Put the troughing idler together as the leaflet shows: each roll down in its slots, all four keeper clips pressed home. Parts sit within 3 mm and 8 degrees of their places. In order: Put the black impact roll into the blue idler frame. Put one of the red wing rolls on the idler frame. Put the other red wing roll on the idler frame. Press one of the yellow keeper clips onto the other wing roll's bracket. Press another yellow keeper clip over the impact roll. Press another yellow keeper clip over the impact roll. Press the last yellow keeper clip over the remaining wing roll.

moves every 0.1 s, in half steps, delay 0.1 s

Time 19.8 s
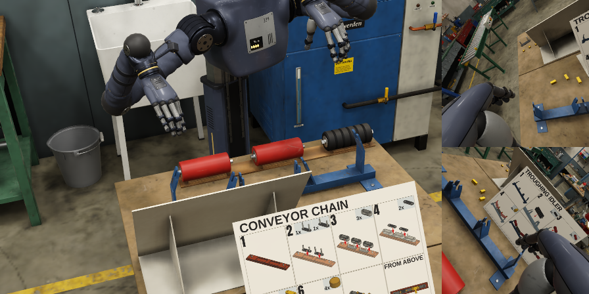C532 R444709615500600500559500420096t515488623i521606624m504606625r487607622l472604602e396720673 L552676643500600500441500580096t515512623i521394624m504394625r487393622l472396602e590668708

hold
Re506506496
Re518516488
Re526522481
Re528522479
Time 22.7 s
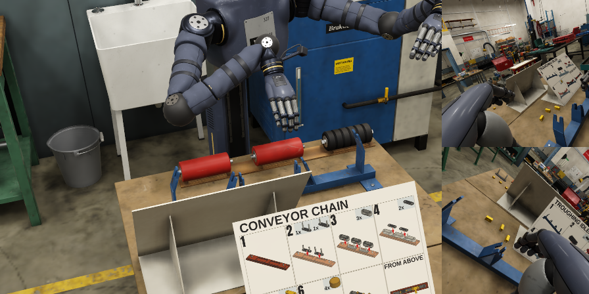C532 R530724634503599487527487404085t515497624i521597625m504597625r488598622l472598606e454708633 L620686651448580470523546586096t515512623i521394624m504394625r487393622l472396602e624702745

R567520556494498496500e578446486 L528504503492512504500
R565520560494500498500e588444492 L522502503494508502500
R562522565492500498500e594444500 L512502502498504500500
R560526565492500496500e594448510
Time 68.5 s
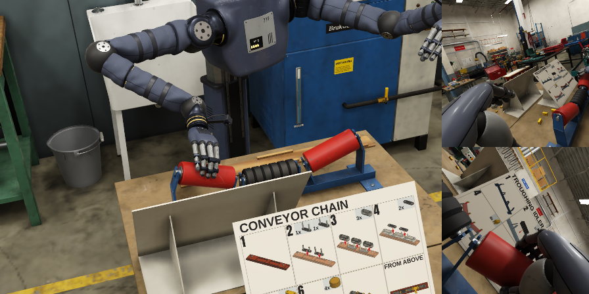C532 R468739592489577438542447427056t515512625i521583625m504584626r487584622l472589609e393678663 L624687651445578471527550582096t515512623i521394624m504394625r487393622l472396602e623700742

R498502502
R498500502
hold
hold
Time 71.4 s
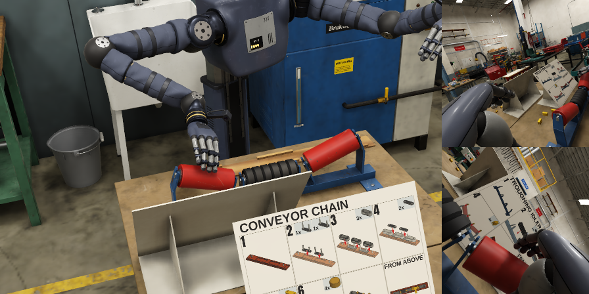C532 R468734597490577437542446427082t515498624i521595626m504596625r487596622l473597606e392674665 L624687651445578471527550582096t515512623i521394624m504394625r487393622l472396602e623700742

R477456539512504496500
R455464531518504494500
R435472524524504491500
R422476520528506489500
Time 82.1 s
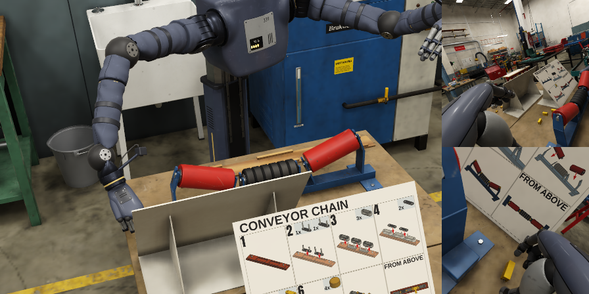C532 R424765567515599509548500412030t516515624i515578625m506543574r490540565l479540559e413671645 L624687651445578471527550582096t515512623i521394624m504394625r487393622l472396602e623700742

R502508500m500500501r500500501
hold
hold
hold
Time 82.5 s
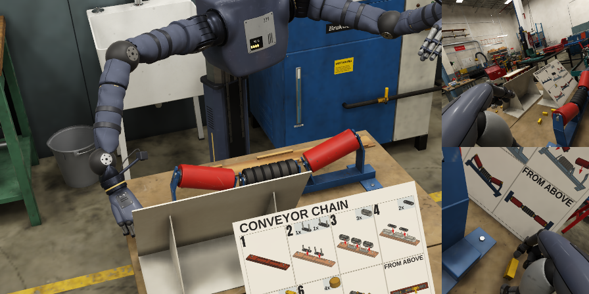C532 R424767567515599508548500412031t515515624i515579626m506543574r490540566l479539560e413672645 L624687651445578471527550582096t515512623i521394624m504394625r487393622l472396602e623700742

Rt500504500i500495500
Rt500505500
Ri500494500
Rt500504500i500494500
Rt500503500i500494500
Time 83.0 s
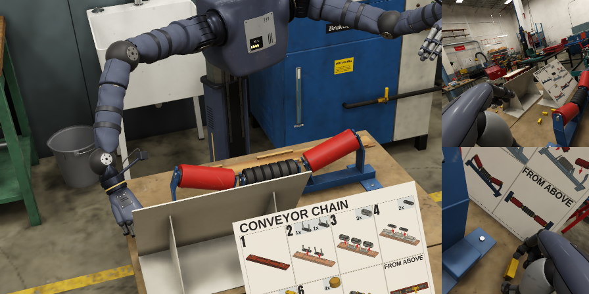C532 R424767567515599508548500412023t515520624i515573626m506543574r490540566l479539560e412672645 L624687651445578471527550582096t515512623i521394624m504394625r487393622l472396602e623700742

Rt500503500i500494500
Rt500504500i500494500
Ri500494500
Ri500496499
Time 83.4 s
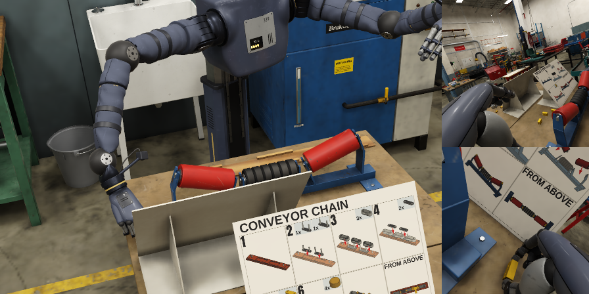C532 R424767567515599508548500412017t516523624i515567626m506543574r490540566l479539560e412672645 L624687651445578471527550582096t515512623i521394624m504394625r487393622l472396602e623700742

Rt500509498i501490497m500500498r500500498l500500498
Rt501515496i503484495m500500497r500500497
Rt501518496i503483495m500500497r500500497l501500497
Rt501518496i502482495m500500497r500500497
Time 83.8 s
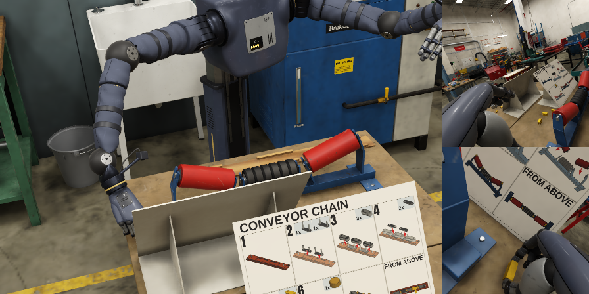C532 R424767567515599508548500412016t515524624i516565626m506544572r490540564l479540558e412672645 L624687651445578471527550582096t515512623i521394624m504394625r487393622l472396602e623700742

Rm500500497r500500497l501500498
Ri502482494m500500497r500500497l500500498e488508506
Rm500500497r500500497l500500498e478512515
Re476516517
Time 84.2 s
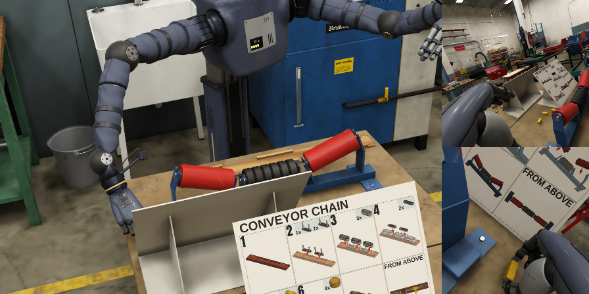C532 R424767567515599508548500412016t515524624i515565626m506544568r490540561l479540555e410674647 L625687651445578471527550582096t515512623i521394624m504394625r487393622l472396602e623700742

Rm500500497r500501497l500501498e476518517
Re478518515
Ri503483495m500500497r500501498l500501498e480518514
Re482520514
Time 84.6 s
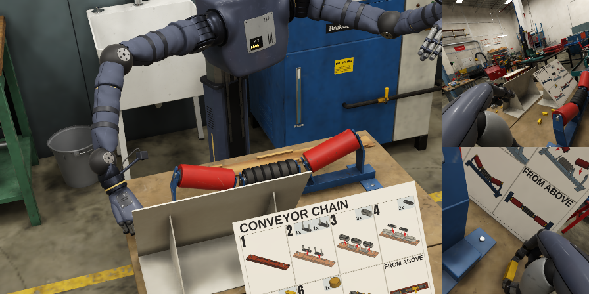C532 R424766567515599508548500412016t515523624i515565625m506544565r490541558l478541553e405677650 L624687651445578471527550582096t515512623i521394624m504394625r487393622l472396602e623700742

Re482522514
Rt502518495m500501499r500501499l500501499e484520512
Re486518512
R500492502
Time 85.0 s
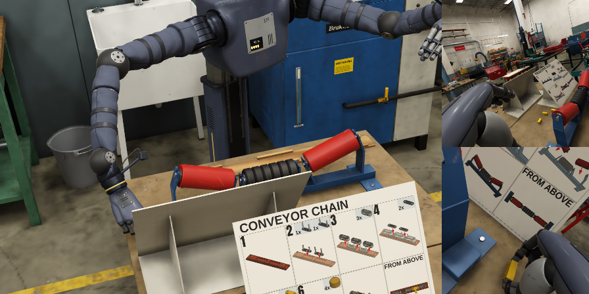C532 R424766567515599508548500412016t515524624i515565626m506544563r490541557l478542552e402682653 L624687651445578471527550582096t515512623i521394624m504394625r487393622l472396602e623700742

R500482502r499501499
R502468502e478508521
R502458504
R504450506
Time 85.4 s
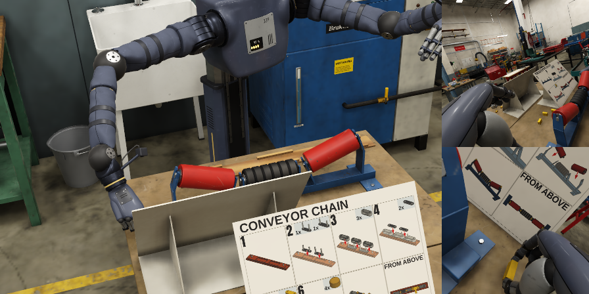C532 R424761568515599508548500412016t516524624i515565626m506545563r490542556l478542551e398685657 L624687651445578471527550582096t515512623i521394624m504394625r487393622l472396602e623700742

R506450506500500502500
R504448504500502504500
R508444510498504506500
R516440514496508508500
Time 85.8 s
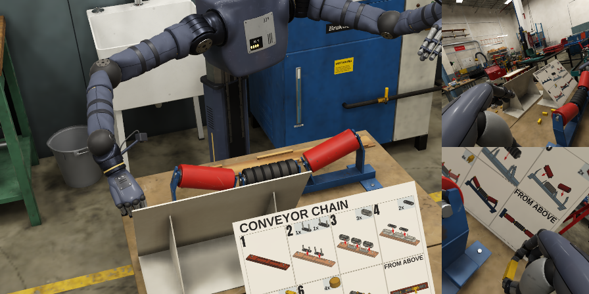C532 R425750569514599508547500412016t516524624i515565626m506545563r490542556l478542551e393695664 L624687651445578471527550582096t515512623i521394624m504394625r487393622l472396602e623700742

R514450512498506508500
R508470510500504506500
R500482508498502504500
R496484508498502504500e506548506
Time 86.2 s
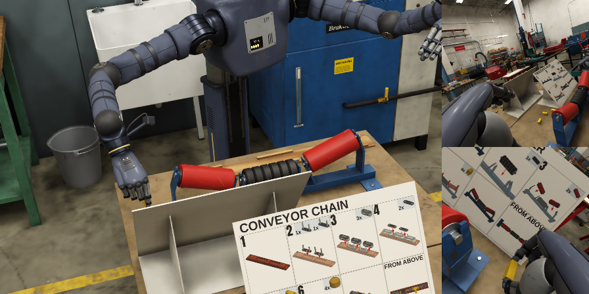C532 R428741571509599505543501409016t516524624i515565626m506545563r490542556l478542551e392698667 L624687651445578471527550582096t515512623i521394624m504394625r487393622l472396602e623700742

R504484506500502504500e524576495
R514482504500502502500e536578487
R512484504500502504500e540570485
R512476508498504506500e550568481
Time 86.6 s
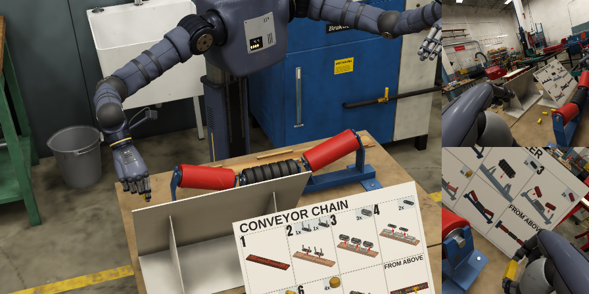C532 R428737572507600504541501409016t516524624i515565626m506545563r490542556l478542551e399715665 L624687651445578471527550582096t515512623i521394624m504394625r487393622l472396602e623700742

R520456514498506508500e567568470
R526438519496510510500e579558460
R527434523496510512500e577540456
R531440525496510514500e573524460
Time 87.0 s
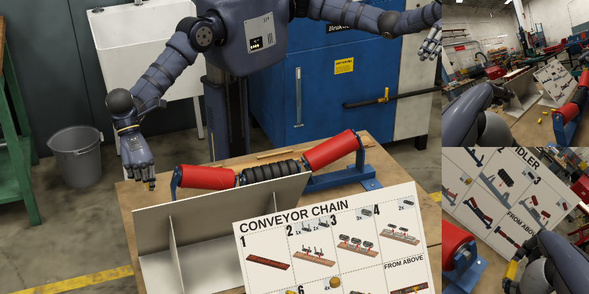C532 R433727575501600501535501406016t516524624i515565626m506545563r490542556l478542551e415727657 L624687651445578471527550582096t515512623i521394624m504394625r487393622l472396602e623700742

R543456529496508514500e573524466
R555472531496508514500e573526474
R563486533496506514500e576530482
R563494531494506512500e570528490
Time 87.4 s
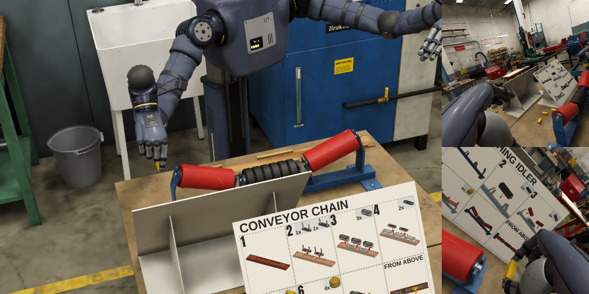C532 R442718582491600498529501404016t516524624i515565626m506545563r490542556l478542551e431733651 L624687651445578471527550582096t515512623i521394624m504394625r487393622l472396602e623700742

R551502525496504510500e552524497
R532508515498504508500
R514516508e516516508
R504520504500500502500
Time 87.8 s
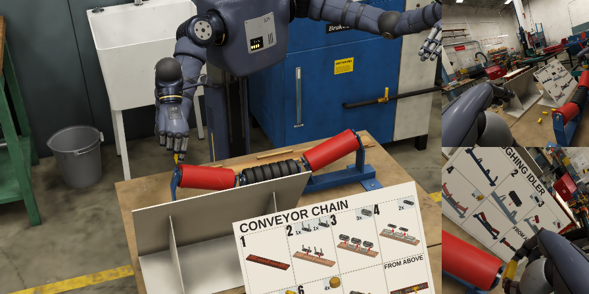C532 R452719586484599496525500403016t516524624i515565626m506545563r490542556l478542551e439738651 L625687651445578471527550582096t515512623i521394624m504394625r487393622l472396602e623700742

R498520502
R496516500
hold
hold
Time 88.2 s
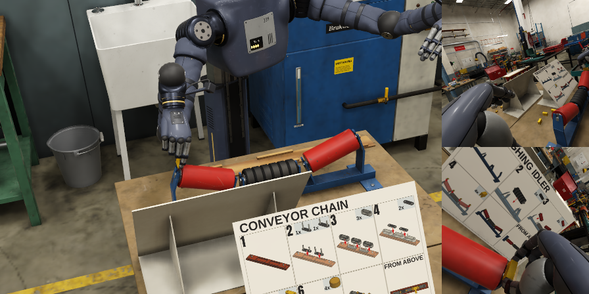C532 R452723586483599496525500403016t516524624i515565626m506545563r490542556l478542551e439740653 L624687651445578471527550582096t515512623i521394624m504394625r487393622l472396602e623700742

hold
R498500498498500502500
R496502496496498502500
R496506496496498500500
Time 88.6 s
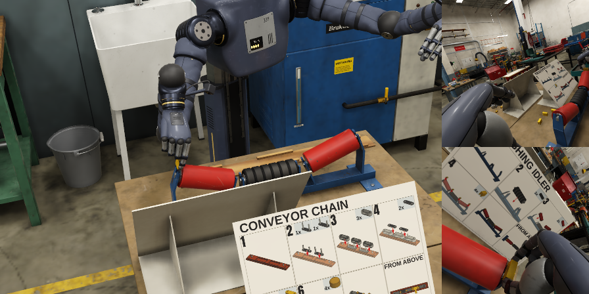C532 R451723586482598494526499403016t516524624i515565626m506545563r490542556l478542551e439740654 L624687651445578471527550582096t515512623i521394624m504394625r487393622l472396602e623700742

R498506498
R498506500
R500506500
hold
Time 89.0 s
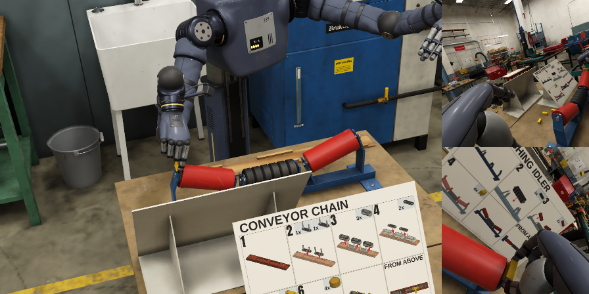C532 R451724585483598493526498404016t516524624i515565626m506545563r490542556l478542551e439741655 L624687651445578471527550582096t515512623i521394624m504394625r487393622l472396602e623700742

R500500500
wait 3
R498500502
R498502502
R498504500
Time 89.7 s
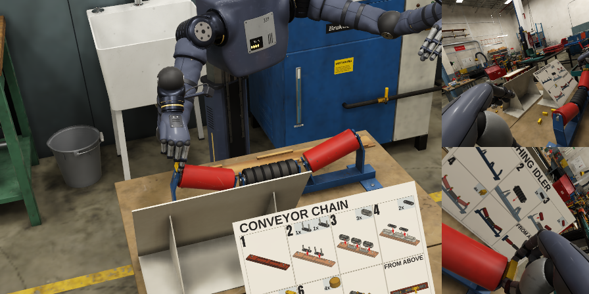C532 R450725586483598493526498404016t516524624i515565626m506545563r490542556l478542551e438741655 L624687651445578471527550582096t515512623i521394624m504394625r487393622l472396602e623700742

R498506500
R498506500
R498506500
R498506500
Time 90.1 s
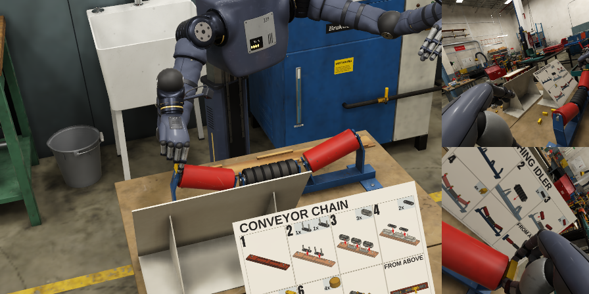C532 R450726585483598493526498404016t516524624i515565626m506545563r490542556l478542551e438742656 L624687651445578471527550582096t515512623i521394624m504394625r487393622l472396602e623700742

R498504500
R498502500
R498502500
hold
hold
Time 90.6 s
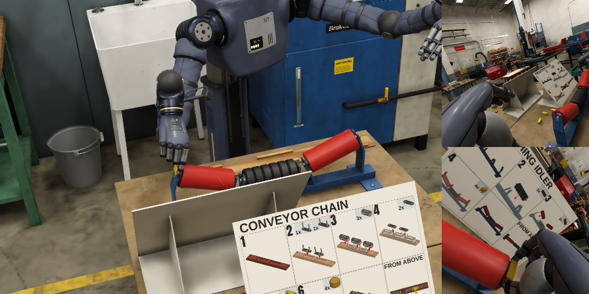C532 R450727585483598493526498404016t516524624i516565626m506545563r490542556l478542551e438742656 L625687651445578471527550582096t515512623i521394624m504394625r487393622l472396602e623700742

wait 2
R498502500
R498504500
R498506500
R496508500
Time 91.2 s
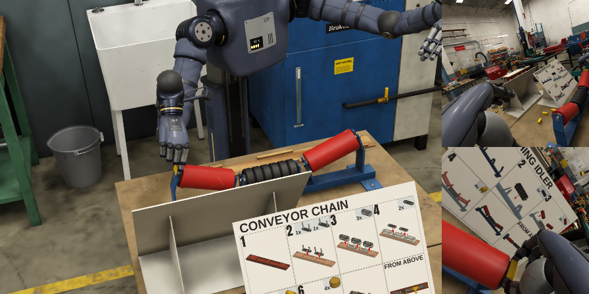C532 R450727585483598493526498404016t516524624i516565626m506545563r490542556l478542551e438743657 L625687651445578471527550582096t515512623i521394624m504394625r487393622l472396602e623700742

hold
hold
hold
R498502500
R500500500
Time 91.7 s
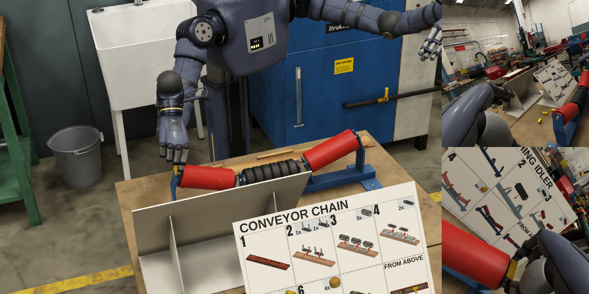C532 R450727585483598493526498404015t516525624i516565626m506545563r490542556l478542551e438743657 L625687651445578471527550582096t515512623i521394624m504394625r487393622l472396602e623700742

R500498500
R500496500
R500496500
hold
hold
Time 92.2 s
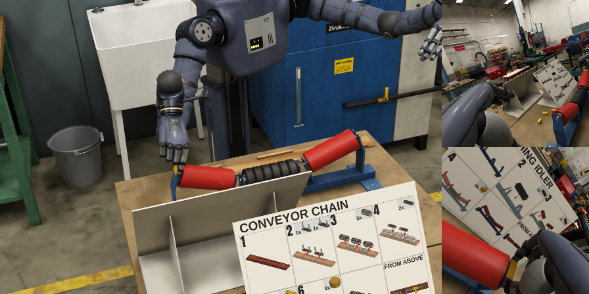C532 R450727585483598493526498404016t516524624i516566626m506545563r490542556l478542551e438742656 L624687651445578471527550582096t515512623i521394624m504394625r487393622l472396602e623700742

Rt501509498i501491497
Rt499500500i500500501
Rt500499500i500502500
Rt500498500i500503500
Rt500497500i500503499
Rt500492500i500510499m500499503r500499502l500499501
Rt500491500i500510500m500500506r501497503l501498505
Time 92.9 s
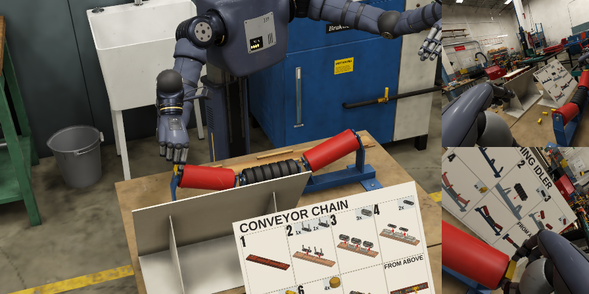C532 R450726585483598493526498404021t516520624i515569626m506545563r490542556l478542551e438742656 L624687651445578471527550582096t515512623i521394624m504394625r487393622l472396602e623700742

Rt500496500m500500506r500499506l500499503
Rt499500500m500500506r500499504l501498503
Rm500499505r500500503l501498503
Rm500499504r500500502
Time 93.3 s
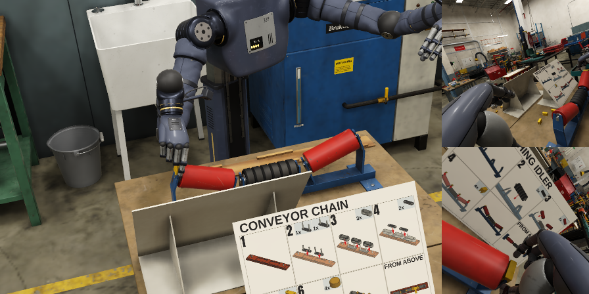C532 R450726585483598493526498404031t515515624i515578626m506544571r490540562l478539555e438742656 L624687651445578471527550582096t515512623i521394624m504394625r487393622l472396602e623700742

Rr500500502l500500502
Rr500500502
Rr500500502l500500501
Rr500500502l500500502
R502494502
R506484502
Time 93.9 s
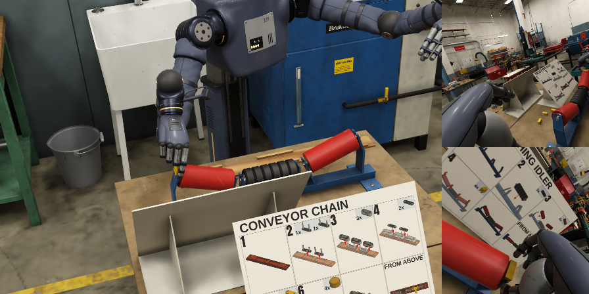C532 R450726585483598493526498404030t515515624i515578626m506543574r490540565l478539559e438742656 L624687651445578471527550582096t515512623i521394624m504394625r487393622l472396602e623700742

R510472504498500500500
R512462504494500498500
R510458506488500496500
R508458506480500494500
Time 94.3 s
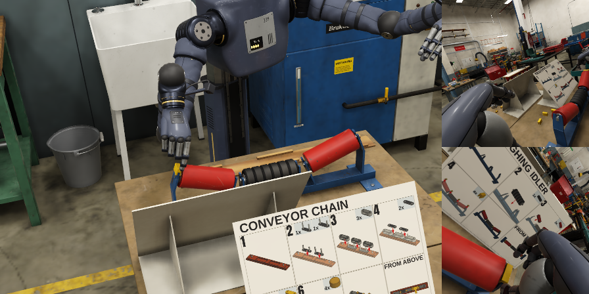C532 R452720586484598490526495404030t515515624i515578626m506543574r490540566l478539560e439740653 L624687651445578471527550582096t515512623i521394624m504394625r487393622l472396602e623700742

R506462506478500493500
R506468506480500494500
R504476506484500496500
R502482504488500496500
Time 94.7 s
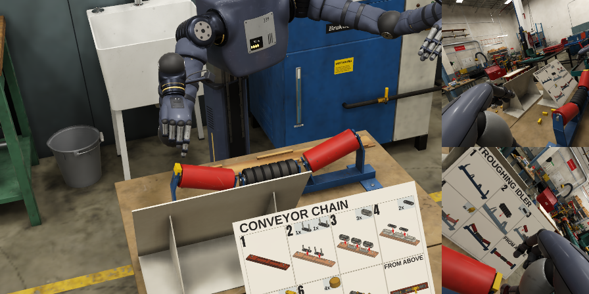C532 R454712587488596475526478406030t515515624i515578626m506543574r490540566l478539560e440741654 L624687651445578471527550582096t515512623i521394624m504394625r487393622l472396602e623700742

R502488502
R500496500498500498500
hold
hold
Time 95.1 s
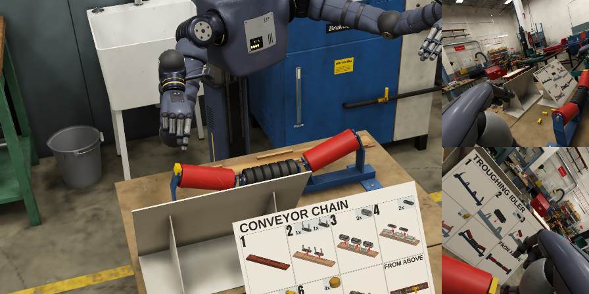C532 R454710587490595471525474407030t515515624i515578626m506543574r490540566l478539560e441741654 L624687651445578471527550582096t515512623i521394624m504394625r487393622l472396602e623700742

hold
R502500500500498502500
R510498496498496502500
R526494489494490500500
R544490483492482500500
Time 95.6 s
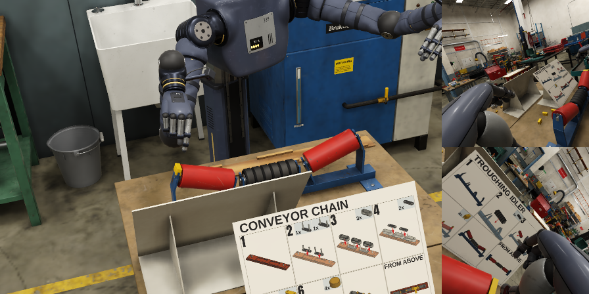C532 R456710586489595469528473408030t515515624i515578626m506543574r490540566l478539560e442741654 L624687651445578471527550582096t515512623i521394624m504394625r487393622l472396602e623700742

R561486477490474502500e508492490
R581482474486466502500e506490488
R601480474484462500500e512490488
R619478477480456498500e516488486
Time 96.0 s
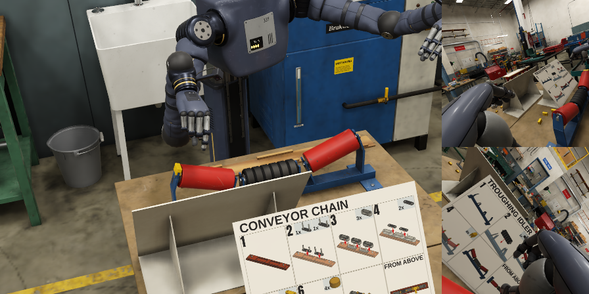C532 R471706580496591460547466419030t515515624i515579626m506543574r490540566l478539560e444739651 L624687651445578471527550582096t515512623i521394624m504394625r487393622l472396602e623700742

R636476483478450495500e516486484
R650474492478448493500e518484484
R658474504478446489500e520480482
R664476516480444484500e520480482
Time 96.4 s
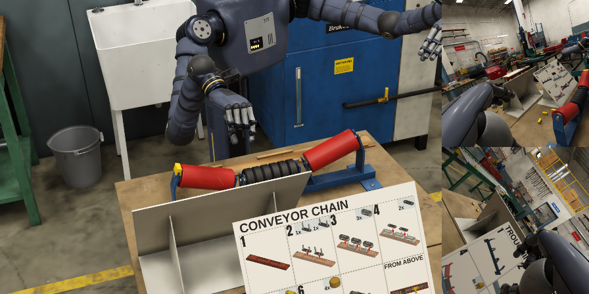C532 R503700577516584448571454447030t515515624i515579626m506543574r490540566l478539560e448735647 L624687651445578471527550582096t515512623i521394624m504394625r487393622l472396602e623700742

R667478528482444482500e522478479
R663478540483446478500e522476481
R653482548487452474500e520476482
R641486549491458472500e520474482
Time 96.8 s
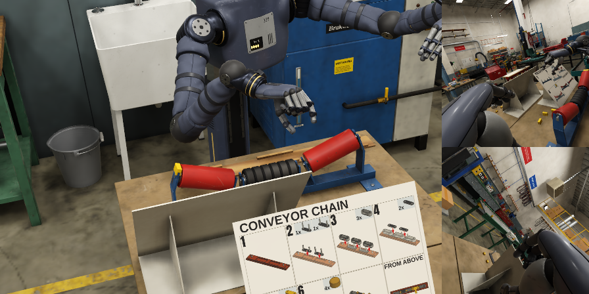C532 R540695584547573451578440485030t515515624i515579626m506543574r490540566l478539560e453729642 L624687651445578471527550582096t515512623i521394624m504394625r487393622l472396602e623700742

R627490545495464470500e520472482
R613494539499470468500e518470484
R597502528503480470500e516470484
R580508512505490472500e516470484
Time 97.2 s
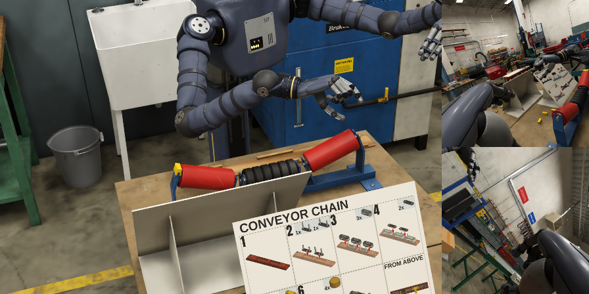C532 R568693593572559464565424505030t515515624i515579626m506543574r490540566l478539560e457722638 L624687651445578471527550582096t515512623i521394624m504394625r487393622l472396602e623700742

R566514496507498474500e516470486
R552518479507506476500e514468486
R535522463508514480500e512468488
R519528450508522484500e510470490
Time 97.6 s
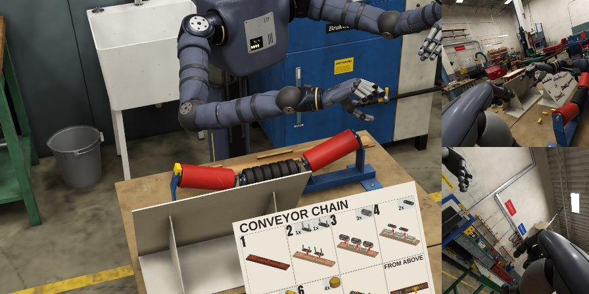C532 R582696591581547466550413500030t515515624i515579626m506543574r490540566l478539560e460715634 L624687651445578471527550582096t515512623i521394624m504394625r487393622l472396602e623700742

R507530440506526488500e510472490
R494530434502528490500e508474490
R482530430500530492500e506474492
R474526431500532494500e504474494
